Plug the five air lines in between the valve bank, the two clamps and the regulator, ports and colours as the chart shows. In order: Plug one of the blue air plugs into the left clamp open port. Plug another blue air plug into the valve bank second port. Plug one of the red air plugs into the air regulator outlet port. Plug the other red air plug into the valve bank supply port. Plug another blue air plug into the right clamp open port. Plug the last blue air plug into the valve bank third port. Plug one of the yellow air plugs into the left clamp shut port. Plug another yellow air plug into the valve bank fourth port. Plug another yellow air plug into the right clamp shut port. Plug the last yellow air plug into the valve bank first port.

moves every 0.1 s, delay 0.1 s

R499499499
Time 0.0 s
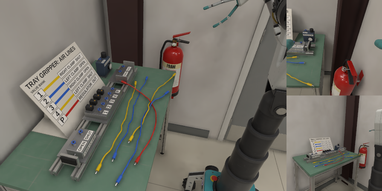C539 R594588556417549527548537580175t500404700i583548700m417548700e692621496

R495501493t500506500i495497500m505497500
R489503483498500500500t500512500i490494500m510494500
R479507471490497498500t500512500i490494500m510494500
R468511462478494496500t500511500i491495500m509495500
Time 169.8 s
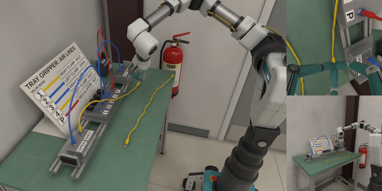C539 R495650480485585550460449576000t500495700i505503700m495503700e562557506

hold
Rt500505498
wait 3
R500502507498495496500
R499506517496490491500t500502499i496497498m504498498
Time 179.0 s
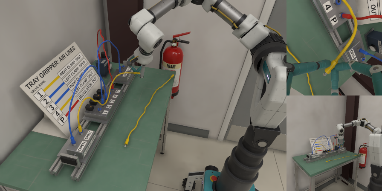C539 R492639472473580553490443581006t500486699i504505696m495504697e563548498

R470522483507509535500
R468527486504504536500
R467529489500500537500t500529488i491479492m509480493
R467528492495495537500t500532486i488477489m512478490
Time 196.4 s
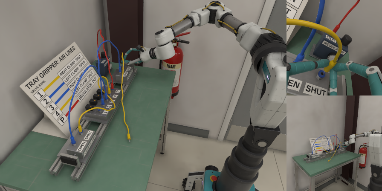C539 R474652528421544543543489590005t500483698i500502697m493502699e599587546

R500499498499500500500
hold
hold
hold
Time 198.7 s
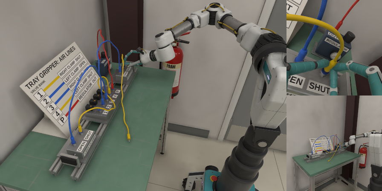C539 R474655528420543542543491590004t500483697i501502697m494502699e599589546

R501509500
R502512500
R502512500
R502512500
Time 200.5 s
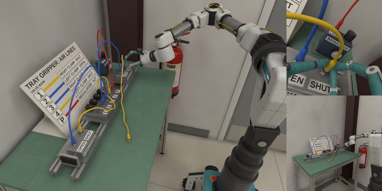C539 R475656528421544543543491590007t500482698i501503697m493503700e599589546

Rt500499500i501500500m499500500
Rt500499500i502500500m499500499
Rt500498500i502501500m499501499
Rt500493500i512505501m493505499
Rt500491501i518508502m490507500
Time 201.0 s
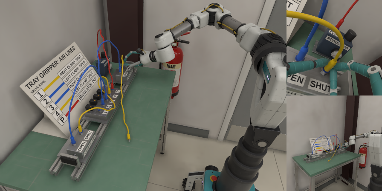C539 R475657528421544543543491590011t500479698i503504697m491503700e599589546

Rt500495501i513506502m492506500
Rt500500501i505502501
R506496496t500503500
R514491491t500504500e509496503
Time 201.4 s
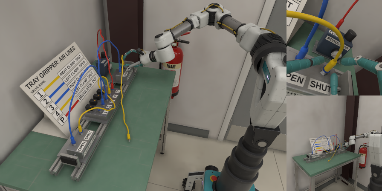C539 R475657528421544543543490590034t500473699i519511699m482510700e599589546

R523487480495499499500t500504500e516494505
R527487465486495498500t500504501e524493507
R526492449477492495500e525494508
R521497437470489492500t500501500e520495505
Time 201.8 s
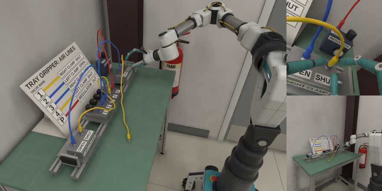C539 R480654523421546539542495591031t500477699i518511699m482510700e603588547

R515501429467489489500e509495502
R510502426467490486500e498496499
R505503425469492483500
R502504424471495479500
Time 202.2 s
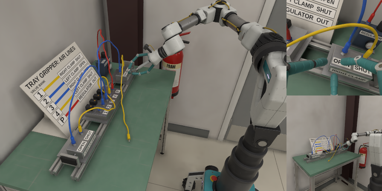C539 R487656497425566508532525591030t500478699i518511699m482511700e605585547

R500504423473499475500e456492481
R498505421475504472500
R497504419478509469500
R496505418480514467500
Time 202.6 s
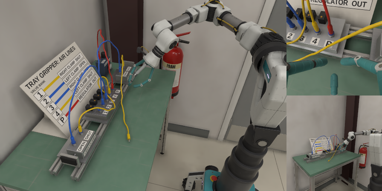C539 R488659471446583485542541581030t500478699i518511699m482511700e588582539

R495505418482519466500
R495506419485522467500e434505445
R496507419486525469500e440506442
R496510420488526471500
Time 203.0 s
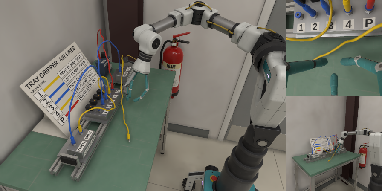C539 R488662444476594476572534561030t500478699i518511699m482511700e565583521

R497513422488527474500
R498517424489528477500
R499521436490525481500
R499523452492520487500
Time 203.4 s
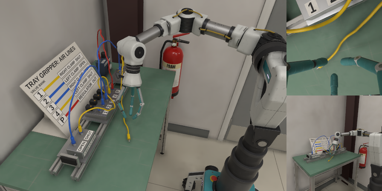C539 R488667418496594467594514531030t500478699i518511699m482511700e551589504

R500520471495513493500
R501512485497507497500
R501505494
hold
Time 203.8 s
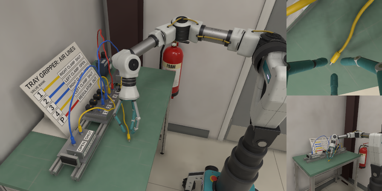C539 R488673408500593462598507516030t500478699i518511699m482511700e549593500

hold
hold
R500508498t500501500i499499500m502499500
R500516497t500508498i490494497m511494497
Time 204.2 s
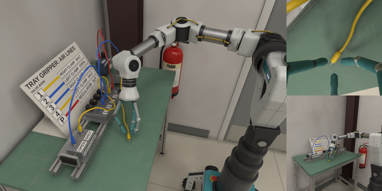C539 R488673408500592462598507516030t500478699i518511699m482511700e549594500

R500524497t500502500i498499500m502499500
R500525498t500505499i493496498m507496498
R501522498t500499501i503502501m496502501
R501517499i503501501
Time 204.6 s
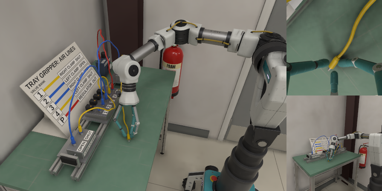C539 R488679407500592462598507516019t500483699i513508698m487507699e549597499

Rt500498501i508503503
Ri510504505
Ri512505506
Ri514505506
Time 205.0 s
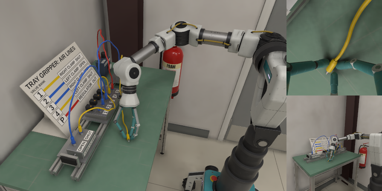C539 R488681407499592461598508516017t500482699i508506695m485509699e549599499

R501510498501499499500t500499501i516506507
Ri518507507
Ri519507508
Rt500498501i521508508
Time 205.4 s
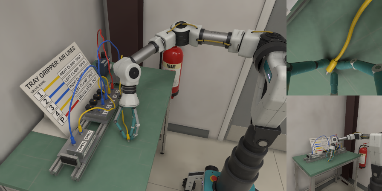C539 R488681407499592462598508517017t500483699i508506696m485509699e548599498

Rt500499500i507501505m504498500
Ri504500504
hold
Rt500498501i503500504m504498501
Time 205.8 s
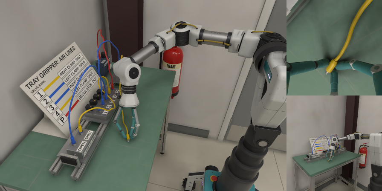C539 R488681407499592462598508517013t500483699i505505696m488507699e548599498

hold
Ri503499503m504498500
Ri503499503m505497499
Ri503499503m505497499
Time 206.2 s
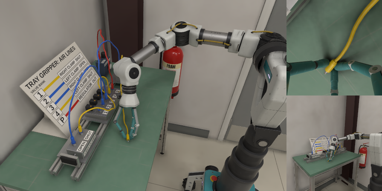C539 R488681407499592462598508517010t500482699i504505696m492505700e548599498

Ri502499503m501499500
Ri502499503
Ri502498503
Ri501498503
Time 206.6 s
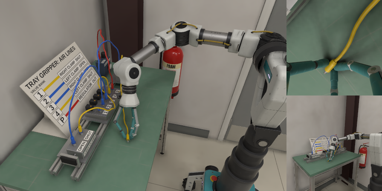C539 R488681407499592461598508517009t500482699i502504697m492505700e548599498

hold
Ri501497502
Rt500509497i492492496m516492493
Rt500521493i479484488m530484485
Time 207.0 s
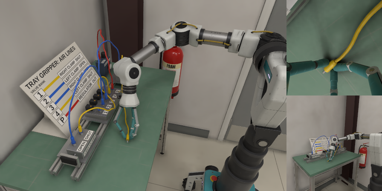C539 R488681407499592461598508517008t500482699i500504698m492504700e548599499

Rt500530488i468478479m540478476
hold
R502509499
hold
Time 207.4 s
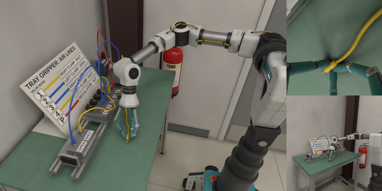C539 R488681407499592461598508517006t500484697i499504696m493502699e548599498

hold
R501498501503498501500
R499487502507496503500
R495470506514490509500i471479481
R491454509521484515500t500525491i474480484m536482480e495444482
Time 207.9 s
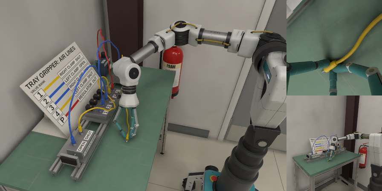C539 R487680408498594465598509520006t500484697i498504696m492502699e548598498

R488446513526479519500t500520493i479483488m531485484e498436479
R486446517528477521500t500524491i476481485m534483481
R484446521528476522500t500527490i472479482m538481479
R483448525527476523500t500528489i470478480m539480477
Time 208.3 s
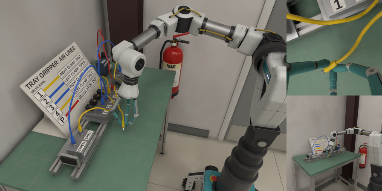C539 R481662416480598492585521549006t500484697i498504697m492502699e548574491

R483450529525476524500t500525491i474480484m536482480
R483455532523475525500t500520493i479483487m531485484e522454509
R483465532521475527500t500519494i481484489m529486486
R483477529520475528500
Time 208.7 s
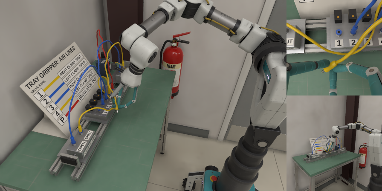C539 R473646427453588508560525576007t500484698i499504697m492502699e554558493

R483492522521476527500
R482504514524477526500m529486485
R482512507527477524500
R481517503529477522500t500521492i479483487m531485484
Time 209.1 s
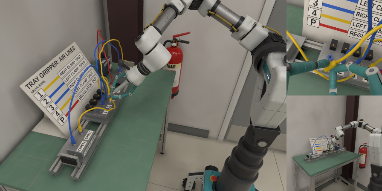C539 R466644434429570511534519592007t500483698i499504697m492502699e558553494

R479518501530477521500t500520493i481484488m529486485
R477520501529478519500
R477519500525481516500t500521493i479483488m531485484e484517479
R478517500519486512500t500524491i475481485m534483481e486518484
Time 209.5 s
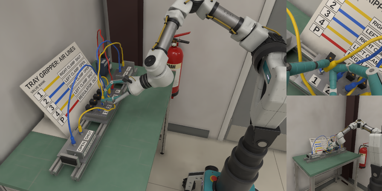C539 R457650434411545509505489599007t500484698i499504697m492502699e553556485

R485511500512491508500t500523492i477482486m533484483e491512490
Rt500520493i481484488m529486485
hold
hold
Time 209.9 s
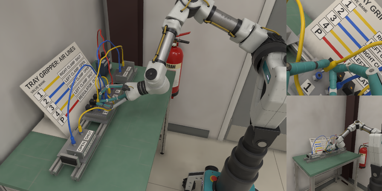C539 R453652435408538507498479598007t500483698i498504697m492502699e550559483

hold
R501500499503501498500
R501502498505500496500
R501503498506500496500
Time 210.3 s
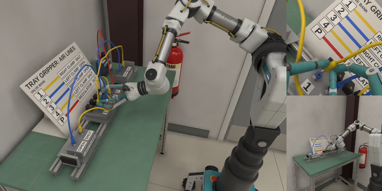C539 R453653435408539507498478597007t500483698i498504697m492502699e550559482

R501505498
R501507499
R501507499
R501508499
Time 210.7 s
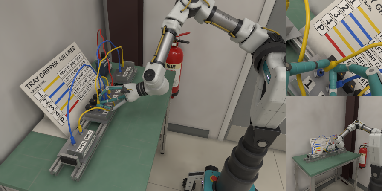C539 R453655435409541509498474596007t500483698i498504697m492502699e550559480

R501508499
R501509499
R501510499t500521493i479483488m531485484
R501509500t500524491i475481485m534483481
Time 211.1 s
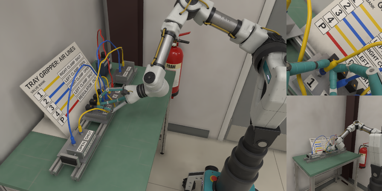C539 R453657435409541509498474596006t500484698i499504697m492502699e549560480

R500506500t500527489i472479481m538481478
Rt500528489i470478480m539480477
hold
hold
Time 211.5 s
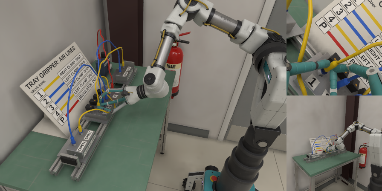C539 R453658435409541509498474596006t500485697i498504697m493502699e548561480

R501505499
R501507499
R502510499
R502512499
R502513500
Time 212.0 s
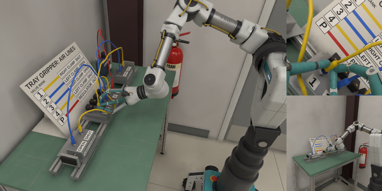C539 R453658434409540509498474596006t500485697i499505697m493503699e548562480

R501512500e497506497
hold
hold
R501503499
